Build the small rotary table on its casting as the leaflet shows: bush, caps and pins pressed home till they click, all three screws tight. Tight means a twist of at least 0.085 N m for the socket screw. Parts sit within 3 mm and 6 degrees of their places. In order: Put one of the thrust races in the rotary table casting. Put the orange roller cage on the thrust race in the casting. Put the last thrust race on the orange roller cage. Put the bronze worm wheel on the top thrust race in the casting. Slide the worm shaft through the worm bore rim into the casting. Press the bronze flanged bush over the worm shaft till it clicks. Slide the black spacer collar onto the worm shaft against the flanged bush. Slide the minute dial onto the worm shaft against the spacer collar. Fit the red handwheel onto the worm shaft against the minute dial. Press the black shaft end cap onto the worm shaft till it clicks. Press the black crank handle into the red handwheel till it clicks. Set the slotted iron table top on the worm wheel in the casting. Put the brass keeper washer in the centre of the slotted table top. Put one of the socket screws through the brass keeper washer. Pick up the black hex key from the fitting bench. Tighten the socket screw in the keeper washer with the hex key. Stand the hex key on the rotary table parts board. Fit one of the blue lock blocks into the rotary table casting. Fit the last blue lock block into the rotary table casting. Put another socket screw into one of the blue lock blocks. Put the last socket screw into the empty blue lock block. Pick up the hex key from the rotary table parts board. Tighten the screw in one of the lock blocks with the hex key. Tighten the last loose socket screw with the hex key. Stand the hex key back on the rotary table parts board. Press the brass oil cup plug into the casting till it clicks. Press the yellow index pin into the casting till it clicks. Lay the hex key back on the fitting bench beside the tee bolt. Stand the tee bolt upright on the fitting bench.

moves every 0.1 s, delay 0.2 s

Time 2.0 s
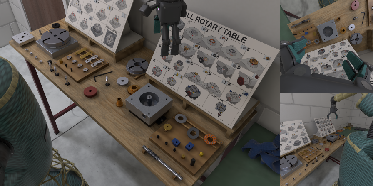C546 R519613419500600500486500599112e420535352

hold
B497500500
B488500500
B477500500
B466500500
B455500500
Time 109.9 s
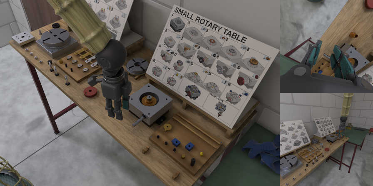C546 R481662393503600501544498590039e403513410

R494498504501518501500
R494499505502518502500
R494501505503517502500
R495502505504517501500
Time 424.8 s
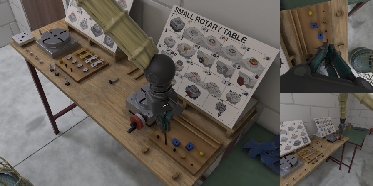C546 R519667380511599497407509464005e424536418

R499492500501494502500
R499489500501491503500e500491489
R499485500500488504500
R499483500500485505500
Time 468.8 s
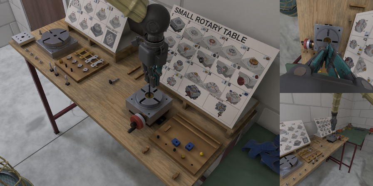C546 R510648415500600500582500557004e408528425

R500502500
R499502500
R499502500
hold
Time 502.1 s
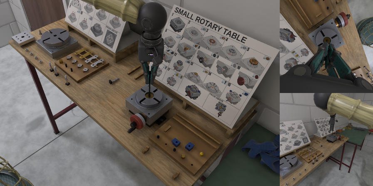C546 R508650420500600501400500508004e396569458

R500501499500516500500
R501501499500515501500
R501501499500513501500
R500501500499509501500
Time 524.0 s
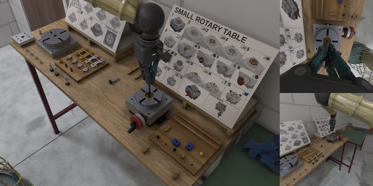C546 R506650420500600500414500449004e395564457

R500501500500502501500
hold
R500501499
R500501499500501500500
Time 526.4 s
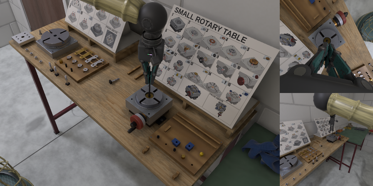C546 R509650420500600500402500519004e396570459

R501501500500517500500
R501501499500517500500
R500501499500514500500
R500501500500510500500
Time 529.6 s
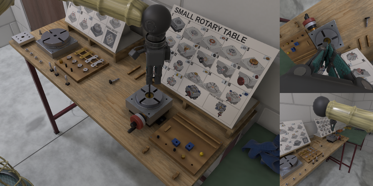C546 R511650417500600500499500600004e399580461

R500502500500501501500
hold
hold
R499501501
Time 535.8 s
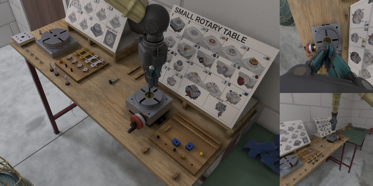C546 R509648414499600500592501540004e406530428

hold
R499499500
R499500499500500500500
hold
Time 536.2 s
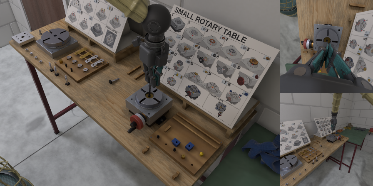C546 R510648415499600500582500557004e408528425

R499500501
hold
hold
hold
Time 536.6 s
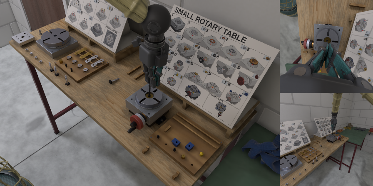C546 R510648414499600500582500557004e408528425

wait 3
R499500500
R499501500
hold
R500501500500499500500
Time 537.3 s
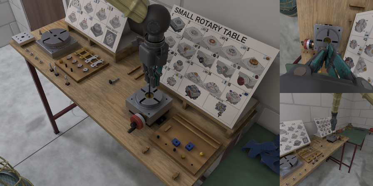C546 R510648415499600500582500557004e408528425

R500501500
R500501500
hold
R499501500
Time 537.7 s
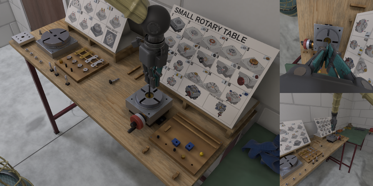C546 R510649415499600500582500558004e408528425

R499502500
hold
hold
hold
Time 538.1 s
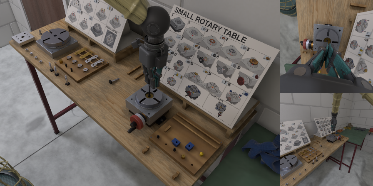C546 R510650415500600500582500558004e408528425

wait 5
R499500500500504500500
R499500499500508500500
R498500499500512500500
R498500500499516500500
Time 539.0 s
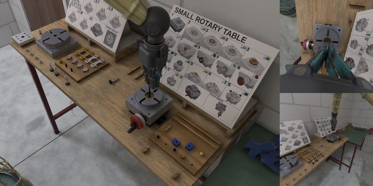C546 R510650414500600500584500554004e408529425

R498500500499517500500
R498500500499517500500
R497500499500518500500
R497500499500518500500
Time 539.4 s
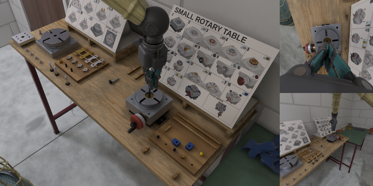C546 R509650414500600500594500533004e407531429

R497500499500518500500
R498500500499517501500
R498500500499513501500
R498500500499509500500
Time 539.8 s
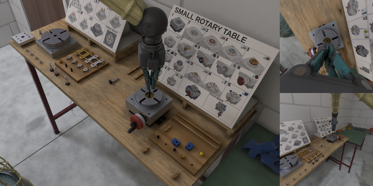C546 R508650414500600501600500506004e405534433

R499500499500505500500
hold
hold
hold
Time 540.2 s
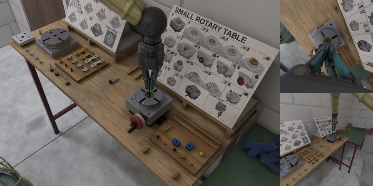C546 R508650414500600500600500495004e404536435

R499500499499503500500
R498500499499508500500
R498500500499512500500
R497500500499516500500
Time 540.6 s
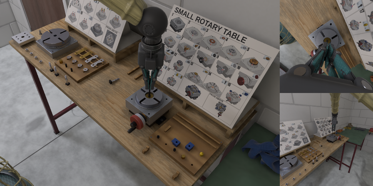C546 R508650414500600500600500491004e404536435

R497500500499517500500
R497500501499517500500
R498500501499517501500
R498501501500517501500
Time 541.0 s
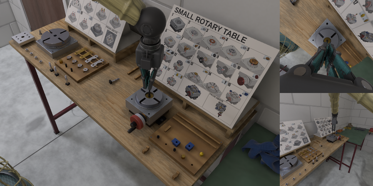C546 R507650414500600500595500468004e402538439

R497501501500514500500
R498501501499509500500
R499501501499504501500
hold
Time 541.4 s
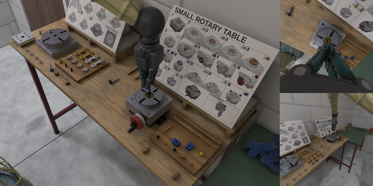C546 R506650414501600500585500448004e401541442

hold
R498501500500504500500
R498501500500508500500
R499501501500512501500
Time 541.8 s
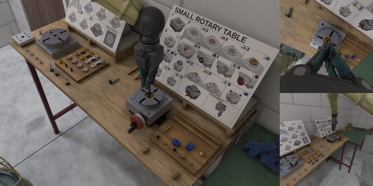C546 R506650414500600500584500445004e400542442

R498501501500515501500
R498501501500517501500
R498501501500517501500
R498500502499517501500
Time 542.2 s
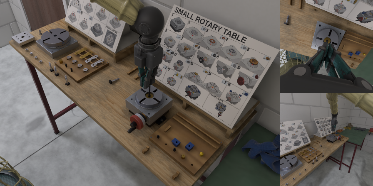C546 R506650415500600500571500429004e400544444

R498501502499517500500
R498501501500513500500
R499501500500509501500
R499501500500505501500
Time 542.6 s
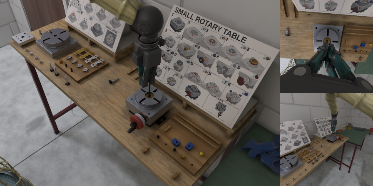C546 R505650415500600500551500414004e398547447

hold
hold
R500501500500503501500
R499501501500507501500
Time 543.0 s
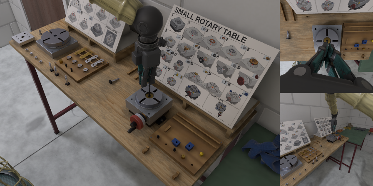C546 R505650416500600500545500411004e398548448

R499501501500512501500
R499501502499516500500
R499501503499517500500
R499501502500517500500
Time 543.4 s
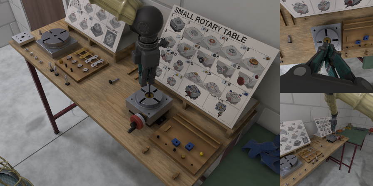C546 R505650416500600500533500406004e398549449

R500501500501518501500
R500501502500517501500
R499501502499513500500
R499501501500509500500
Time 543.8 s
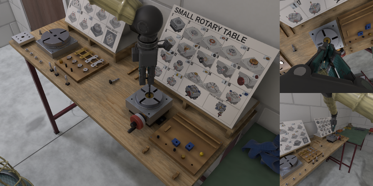C546 R505650417500600501507501400004e397552451

R499501500500505500500
R500501500
hold
hold
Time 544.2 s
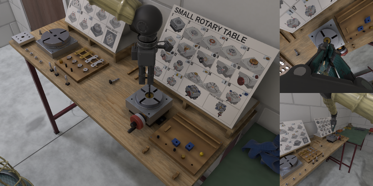C546 R505650417500600500495500400004e396554452

R499501500500504500500
R499501501500508500500
R500501501500512501500
R500501502500515501500
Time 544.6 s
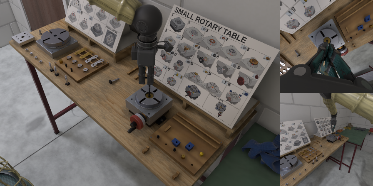C546 R505650417501600500491500400004e396555452

R501501502500517501500
R500501502500517500500
R500501502500517500500
R500501502500517500500
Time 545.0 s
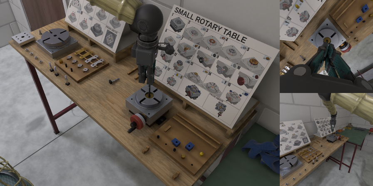C546 R505650418500600500468500405004e396557454

R501501501500514501500
R500501501500510501500
R500501500
R499501500500501500500
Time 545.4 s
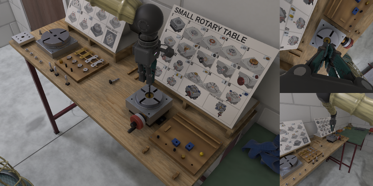C546 R506650419500600500448500415004e396559455

hold
hold
R500501500500503501500
R500501501500508501500
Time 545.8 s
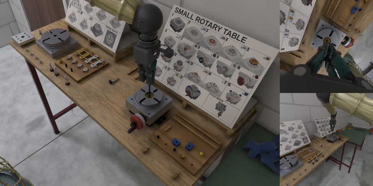C546 R505650419500600500446500416004e395560455

R500501501500512500500
R500501501500515500500
R501501501500517501500
R501501502499518501500
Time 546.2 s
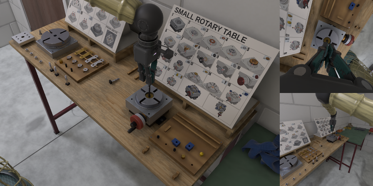C546 R506650419500600500435501424004e395561456

R500501502499518500500
R500501501500517500500
R501501500500514501500
R501501500500510501500
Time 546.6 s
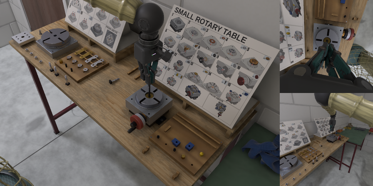C546 R506650420501600500417500444004e395564457

hold
hold
R500501499500504500500
R501501499500508501500
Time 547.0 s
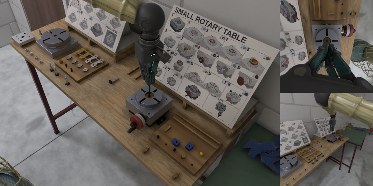C546 R507650420500600500411500454004e396565457

R501501499500512501500
R501501500499516500500
R501501500499517500500
R501501500499517500500
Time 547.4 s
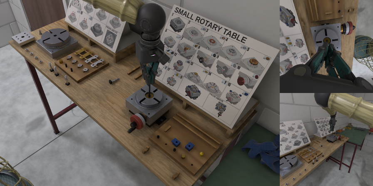C546 R507650420500600501405500467004e396565457

R502501500499518501500
R502501500499517501500
R501501500499513500500
R500501500500510500500
